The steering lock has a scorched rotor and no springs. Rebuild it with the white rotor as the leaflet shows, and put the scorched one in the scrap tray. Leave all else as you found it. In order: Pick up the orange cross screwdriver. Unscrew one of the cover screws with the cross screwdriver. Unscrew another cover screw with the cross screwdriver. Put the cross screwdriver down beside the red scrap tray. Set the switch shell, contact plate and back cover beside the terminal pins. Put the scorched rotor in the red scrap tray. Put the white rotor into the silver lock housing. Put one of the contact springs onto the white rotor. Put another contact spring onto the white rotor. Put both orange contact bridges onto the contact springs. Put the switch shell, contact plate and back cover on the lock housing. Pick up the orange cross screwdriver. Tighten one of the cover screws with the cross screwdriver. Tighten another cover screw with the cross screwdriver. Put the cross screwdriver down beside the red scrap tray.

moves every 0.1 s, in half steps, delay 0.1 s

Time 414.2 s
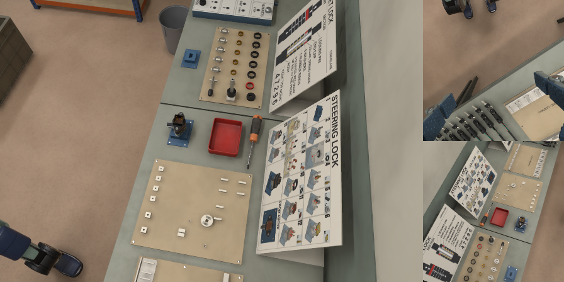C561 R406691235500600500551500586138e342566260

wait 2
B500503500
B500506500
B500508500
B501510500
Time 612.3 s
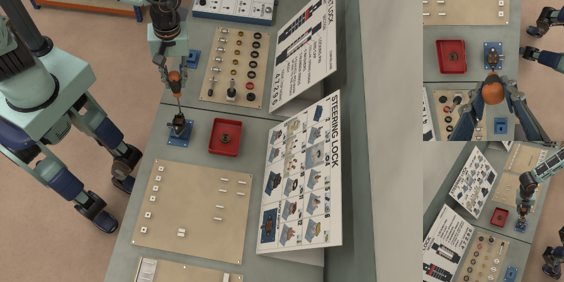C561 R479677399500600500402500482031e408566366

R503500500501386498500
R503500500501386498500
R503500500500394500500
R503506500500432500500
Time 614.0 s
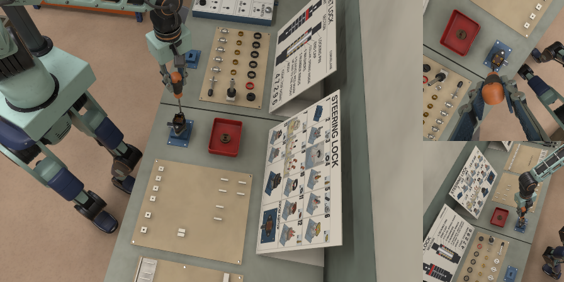C561 R479678399500600501414501450031e411569360

R497506500499610502500
R497506500499610502500
R499506502499608502500
R499506502499608502500
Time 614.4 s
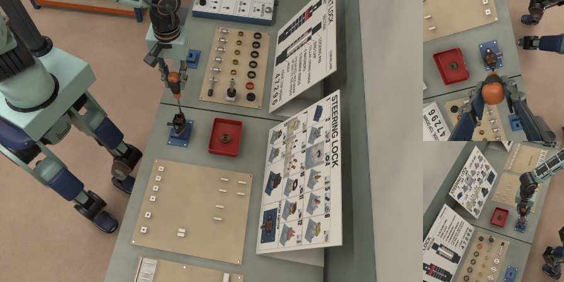C561 R479678400500600501404500528031e408565370

R499506502499606502500
R499506502499610502500
R500506500499608502500
R500506500499608502500
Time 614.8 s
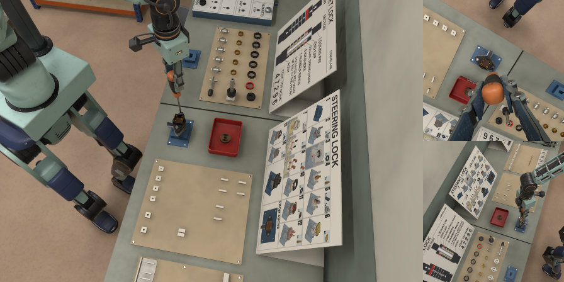C561 R479678400500600501453499588031e407562378

R502506501499610502500e503500515
R502506501499610502500
R501506498499610502500
R501506498499602502500
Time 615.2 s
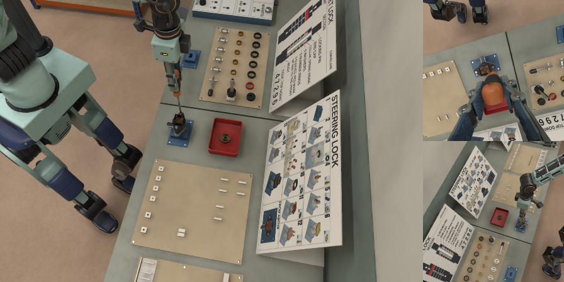C561 R479678401500600501530499595031e407562382

R501506498499566502500
hold
hold
hold
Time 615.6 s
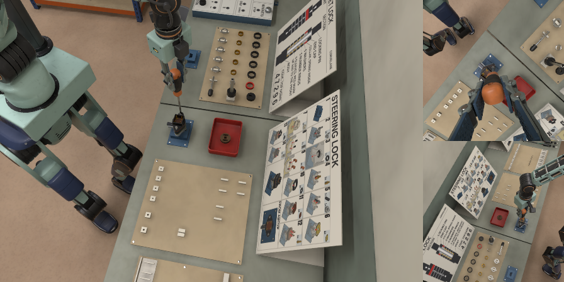C561 R480678401500600500570500572031e407561384

hold
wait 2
R498500499500494500500
R498494499500480500500
R497482497500468500500
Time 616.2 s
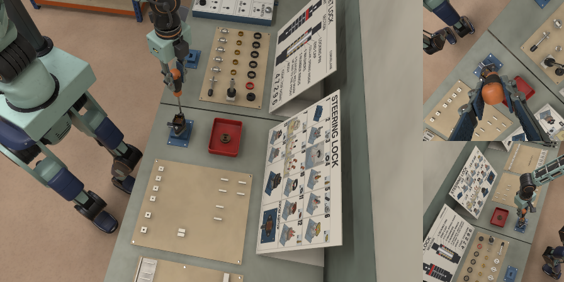C561 R479678401500600500567499575031e407561384

R497472495499456502500
R496474489500434500500
R497482485500412500500
R496486478500402500500
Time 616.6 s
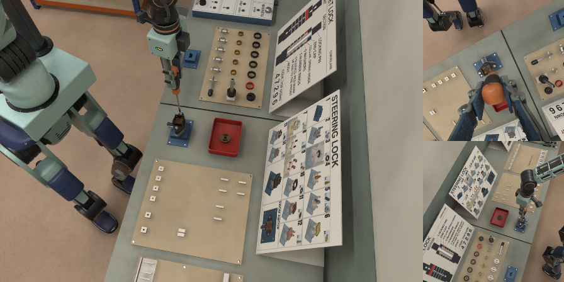C561 R479673399500600500530500595031e404560384

R496488478500400500500
R495492475500400500500e490500481
R495494475500400500500e491500477
R495498472500400500500
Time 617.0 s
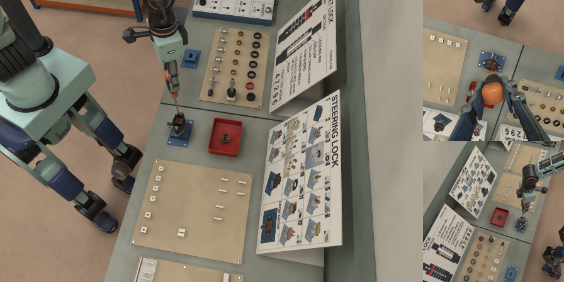C561 R478670394500600500456500590031e401560381

R497500473500400500500
R497504473500398500500
R497506476500402500500
R499512480500402500500
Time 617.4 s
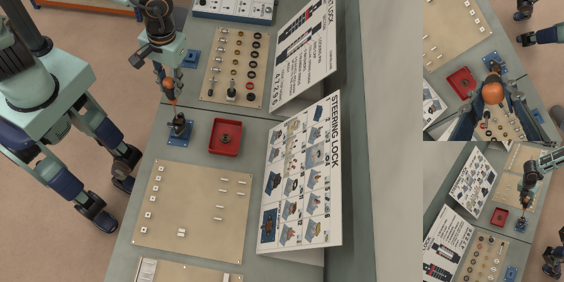C561 R477671388500600500406499535031e400560376

R500516484498406499500
R501516487498424499500
R500510494500448500500e504510471
R500504500500472500500
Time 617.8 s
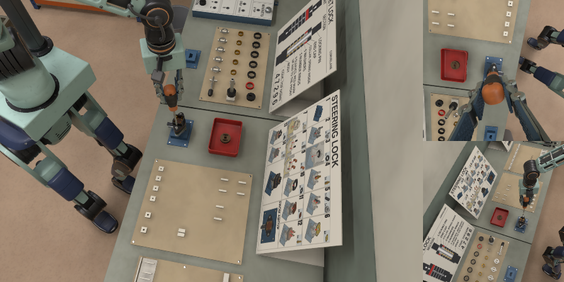C561 R477674385500600500403500474031e401562370

R500502500
hold
hold
R497500500
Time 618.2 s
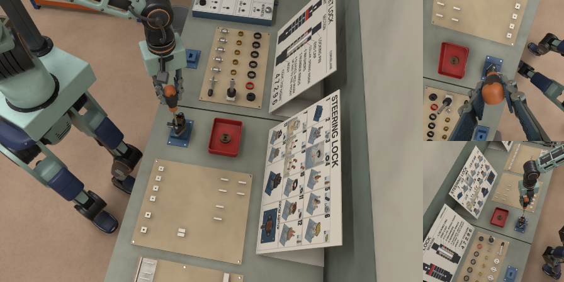C561 R477674385500600499406500467031e401563368

R495502503
R497506503
R499512502
R500514500503500500500
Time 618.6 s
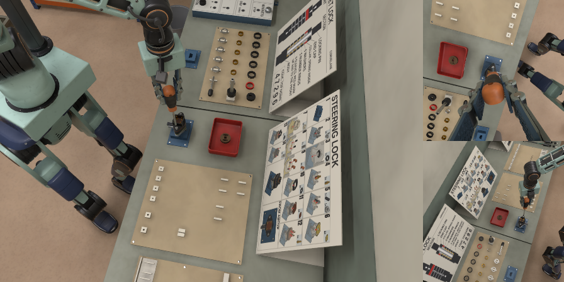C561 R476675385500600499406500467031e401563368

R500510500
R500506500
hold
hold
hold
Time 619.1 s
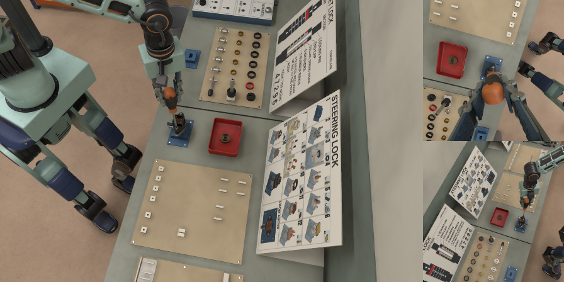C561 R476677385500600500406500467031e402564367

hold
R499506502500544500500
R497506503500590500500
R499506504500608500500
R499506504500610500500
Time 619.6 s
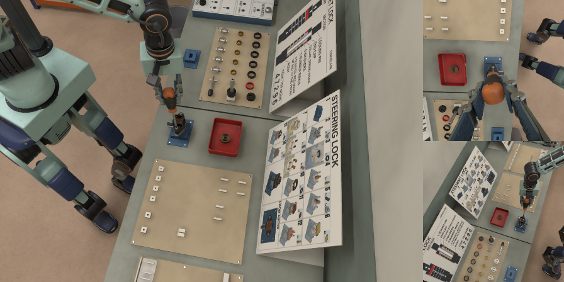C561 R476677385500600500400500499031e402562370

R500506503502608501500
R500506503502610501500
R500506503500610500500
R500506503500610500500
